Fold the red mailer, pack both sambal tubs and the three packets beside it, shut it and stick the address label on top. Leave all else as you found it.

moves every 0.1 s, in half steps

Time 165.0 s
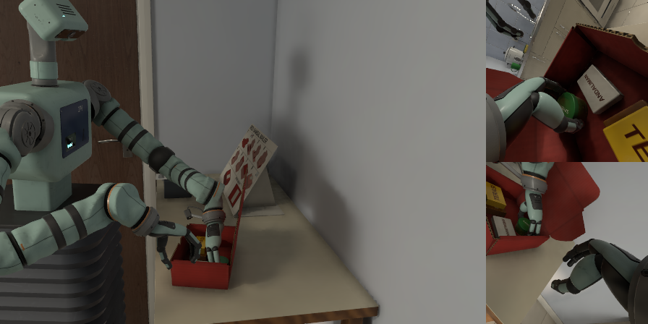C517 R470621452520598499591481537040t512513604i518566605m503565605e383595399 L488649495521598502496499600045t513490604i518433605m503432605e435598574

hold
hold
L496496504
hold
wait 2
Lt500489499i500507499m500504499
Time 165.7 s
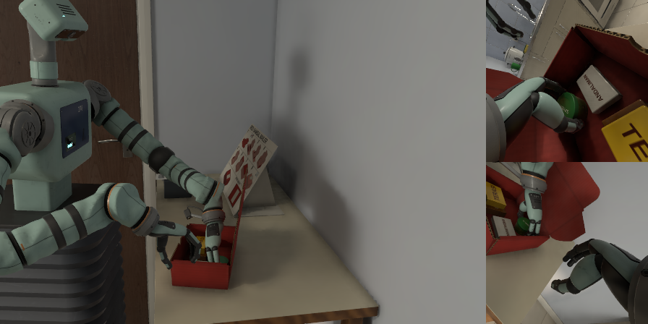C517 R470621452520598499591481537040t512513604i518566605m503565605e383595399 L488649495521598502496499600045t513490604i518433605m503432605e435599574

Lt500501500i500501500m500501500
Li500499500m500499500
Lt500501500i500498500m500498500
Lt500501500i500497500m500497500
Lt500502500i500497500m500497500
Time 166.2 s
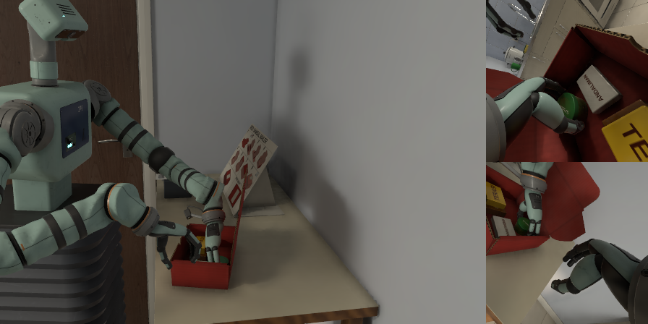C517 R470621452520598499591481537040t512513604i518566605m503565605e383595399 L488649495521598502496499600050t513493604i518431605m503430605e435599574

Lt500508500i500492500m500492500
Lt500506500m500494500
Lt500504500
hold
L498478502
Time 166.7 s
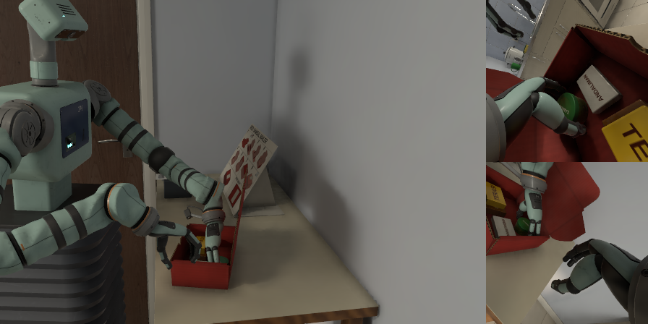C517 R470621452520598499591481537040t512513604i518566605m503565605e383595399 L488649495521598502496499600063t513499604i518423605m503423605e435599574

L498446500
L498414506t500505500i499495500m500494500
L496394516t500510500i499491500m500490500
L492412548500496502500
L490452592500492502500i500495500e494504584
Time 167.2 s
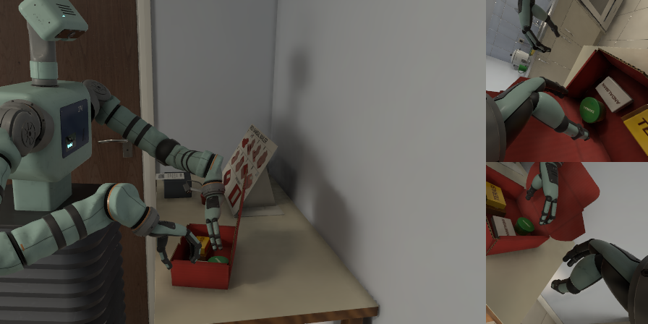C517 R470621452520598500591481537040t512513604i518566605m503565605e383595399 L487628499521598502494499600080t513507604i517414605m503415605e439593583

L488484622500490500500
L488498632500492500500
L490500632500492502500
L490498632500490502500
L486498630500490502500e446496598
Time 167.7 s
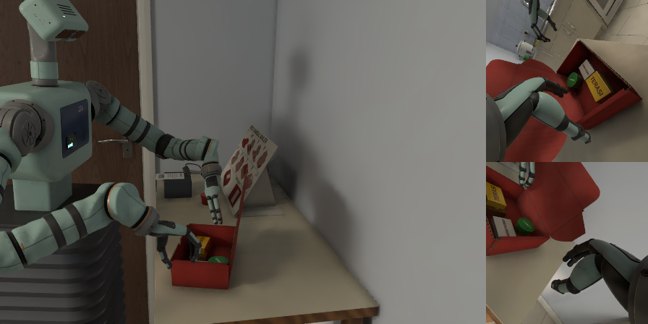C517 R470621452520598499591481537040t512513604i518566605m503565605e383595399 L484627534522598503485500599081t513509604i518415606m503413605e429595612

L484500630500490502500e440494590
L486502630502490502500e438486586
L486502630502492502500e438480580
L486502628500492500500
L486500630500490500500
